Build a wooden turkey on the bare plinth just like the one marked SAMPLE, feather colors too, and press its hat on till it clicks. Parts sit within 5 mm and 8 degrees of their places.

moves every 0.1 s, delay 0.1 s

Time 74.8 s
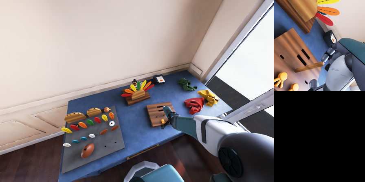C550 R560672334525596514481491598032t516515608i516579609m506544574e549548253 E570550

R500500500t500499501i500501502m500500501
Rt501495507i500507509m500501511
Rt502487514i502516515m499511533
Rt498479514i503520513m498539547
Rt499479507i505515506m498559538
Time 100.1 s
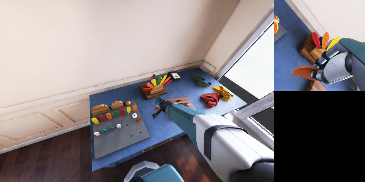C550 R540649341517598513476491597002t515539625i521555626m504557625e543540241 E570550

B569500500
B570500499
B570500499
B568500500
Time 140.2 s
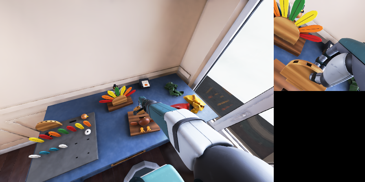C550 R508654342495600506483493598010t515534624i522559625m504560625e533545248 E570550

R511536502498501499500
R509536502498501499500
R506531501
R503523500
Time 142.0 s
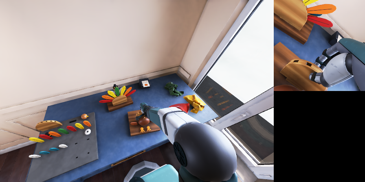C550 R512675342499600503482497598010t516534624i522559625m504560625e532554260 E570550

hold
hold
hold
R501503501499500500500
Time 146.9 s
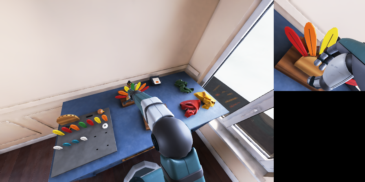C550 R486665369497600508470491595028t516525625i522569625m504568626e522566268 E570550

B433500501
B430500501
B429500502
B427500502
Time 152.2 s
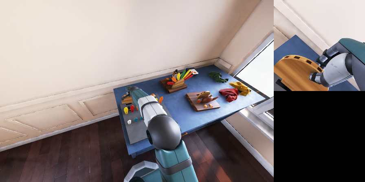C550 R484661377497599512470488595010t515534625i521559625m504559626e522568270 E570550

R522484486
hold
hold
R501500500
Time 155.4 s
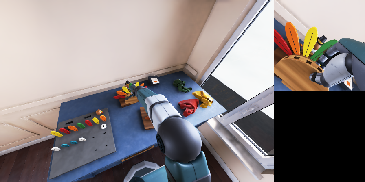C550 R491656373497599511473488596010t515534625i521559625m504559626e528563267 E570550

B549500498
B543500498
B538500498
B532500499
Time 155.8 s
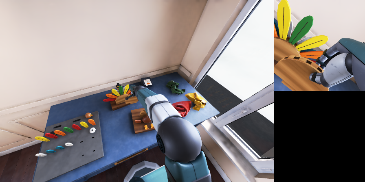C550 R491656373497599511473488596010t515534625i521559625m504559626e527563267 E570550

B526500499
B519500500
B513500500
hold
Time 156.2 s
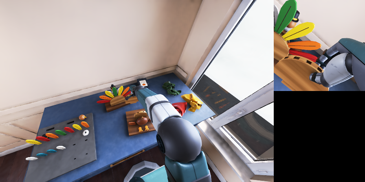C550 R491656373497599511473488596010t515534625i521559625m504559626e525563266 E570550

hold
hold
hold
hold
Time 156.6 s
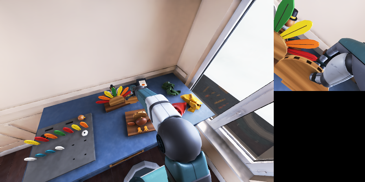C550 R491655373497599511473488596010t515534625i521559625m504559626e525563266 E570550

R511503483500501500500
R521507465499502500500
R526507457499502500500
R525508459499502499500
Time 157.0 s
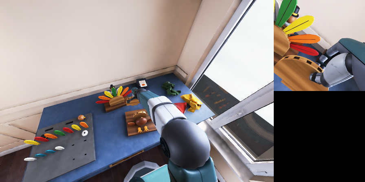C550 R497658363497599511475489596010t515534625i521559625m504559626e528555261 E570550

R517518472
R510525486498501499500
R505519496
R502506499
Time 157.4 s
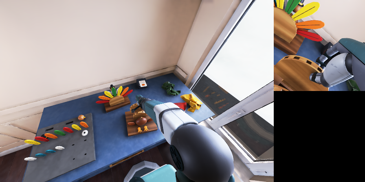C550 R504666353499600509476491597010t515534625i521559625m504559626e529555260 E570550

hold
hold
R501507500499501500500
R502513499
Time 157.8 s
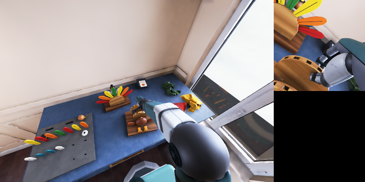C550 R504666353499600509476491597010t515534625i521559625m504559626e529555260 E570550

R502510499499500500500
Rm500494498
R500499499500500500500
hold
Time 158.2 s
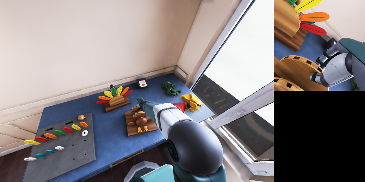C550 R505670353499600508477492597010t515534625i521559625m504559626e529556262 E570550

hold
hold
R499500500
R499501500
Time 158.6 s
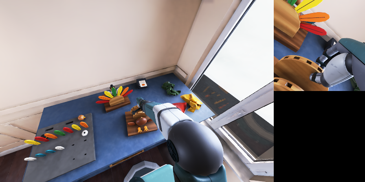C550 R504670353499600508477492597010t515534625i521559625m504559626e529556262 E570550

R499502499
R500503499
R500503500
R501504500
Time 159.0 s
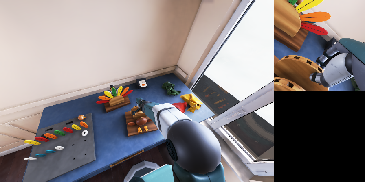C550 R504671353499600508477492597010t515534624i521559625m504559626e529557262 E570550

R501505500
R501505499
hold
hold
R500500499
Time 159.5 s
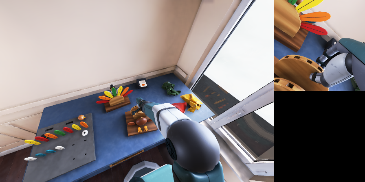C550 R504671353499600508477492597009t515535624i521559625m504559626e529557263 E570550

R500497499
R500497500
R500497500
hold
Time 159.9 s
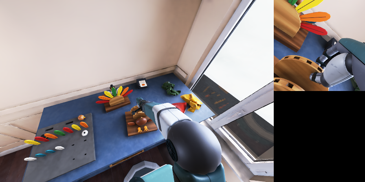C550 R504670353499600508477492597010t515535624i521559625m504559626e529557262 E570550

hold
R501499500501500500500
R503499500502500500500
R503500499
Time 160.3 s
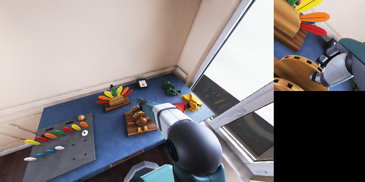C550 R505670353499600509477491597010t515535624i521559625m504559626e529556262 E570550

R501501499
R500502499
R500502499
R500502500
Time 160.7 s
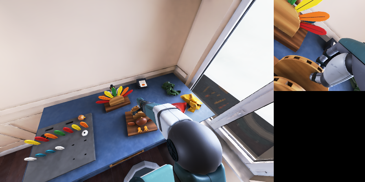C550 R505671352499600509477491597010t515535624i521559625m504559626e529557262 E570550

R500503500
hold
hold
hold
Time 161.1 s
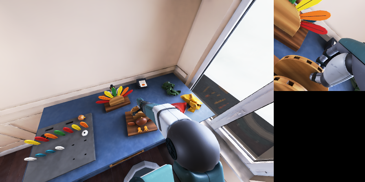C550 R505672353499600509477491597010t515535624i521559625m504559626e529557263 E570550

R499503499
R498506499
R499508500
R500507500
R500504500
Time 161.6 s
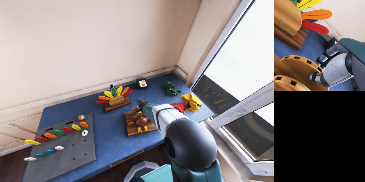C550 R504675352499600509477491597010t515535624i521559625m504559626e529559264 E570550

R500501500
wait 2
Rt500508498i500495499m500496499
Rt499500500i500499500m500499500
Rt500498500i500502500m500502500
Rt500496500i500504500m500504500
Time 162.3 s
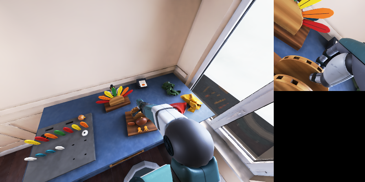C550 R504676353498600509477491597012t515533625i521560625m504560627e529559264 E570550

Rt500495499i500507499m500508499
Ri500506500m500506499
Ri500502500m500503499
hold
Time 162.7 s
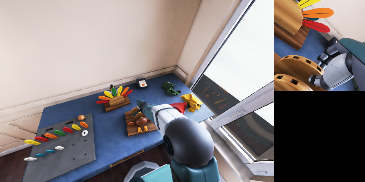C550 R504676353498600509477491597024t515528624i521567625m504567625e529559265 E570550

R500495499t501500500m500499500
R501485499
R504476499
R509471499502499498500
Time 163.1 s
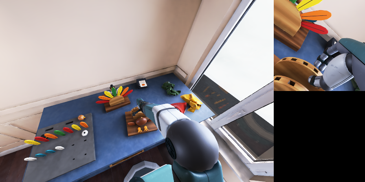C550 R505670352499600510477490597023t515528624i521566625m504566625e530556262 E570550

R521475497505497495500
R536485494508495490500
R544495493509493487500
R544501494509493486500
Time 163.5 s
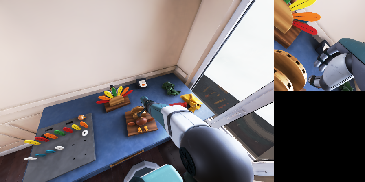C550 R519663351510597520468484593023t515528624i521565625m504566625e535550256 E570550

R543502494508494486500
R546500493508497487500
R539499493506499490500
R520500496
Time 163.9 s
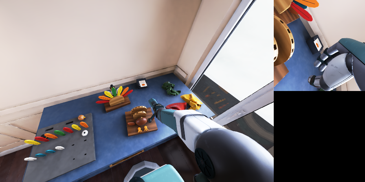C550 R536663348526591532460480589023t515528624i521565625m504566625e540549255 E570550

hold
hold
hold
hold
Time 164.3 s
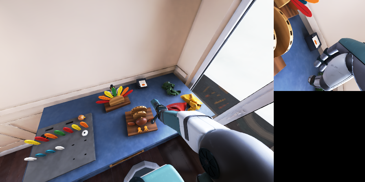C550 R538663348527591532460480589023t515528624i521565625m504566625e541549254 E570550

hold
B498500500
B493500500
B488500500
B482500501
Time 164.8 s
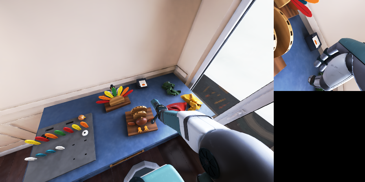C550 R538663348527591532460480589023t515528624i521565625m504566625e540549254 E570550

B477500501
B473500501
B468500501
B463500501
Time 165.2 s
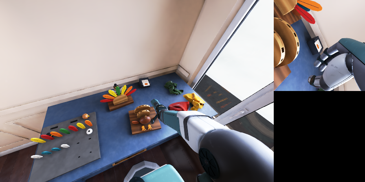C550 R538663348527591532460480589023t515528624i521565625m504566625e539549254 E570550

B459500502
B455500502
B450500502
B446500502
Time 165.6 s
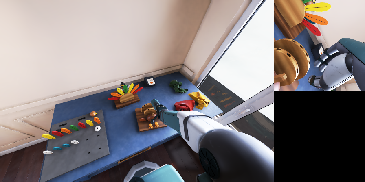C550 R538663348527591532460480589023t515528624i521565625m504566625e540549254 E570550

B443500502
B440500502
B437500502
B435500503
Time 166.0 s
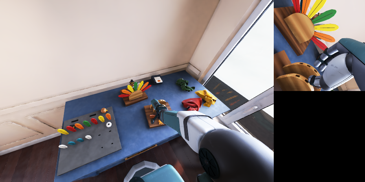C550 R538663348527591532460480589023t515528624i521565625m504566625e537549253 E570550

B432500503
B430500503
B428500502
B427500503
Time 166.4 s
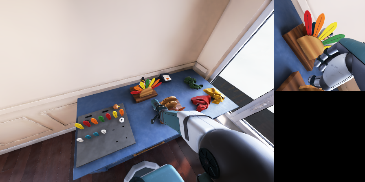C550 R538663348527591532460480589023t515528624i521565625m504566625e537549253 E570550

B426500503
B425500503
R501500500 B424500503
B425500503
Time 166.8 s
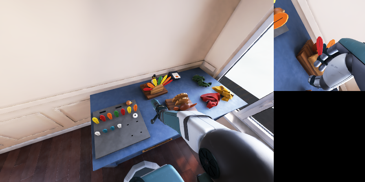C550 R538663348527591532460480589023t515528624i521565625m504566625e537549253 E570550

B426500503
B426500502
B427500503
B428500503
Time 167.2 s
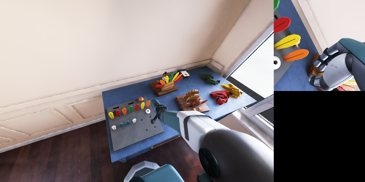C550 R538663348527591532460480589023t515528624i521565625m504566625e537549253 E570550

B430500503
B432500502
B435500502
B438500502
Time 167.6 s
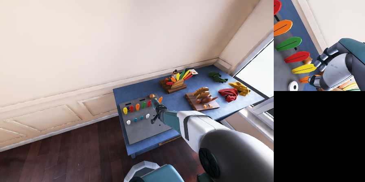C550 R538663348527591532460480589023t515528624i521565625m504566625e538549253 E570550

B441499503
B444499502
B447500500
B451500499
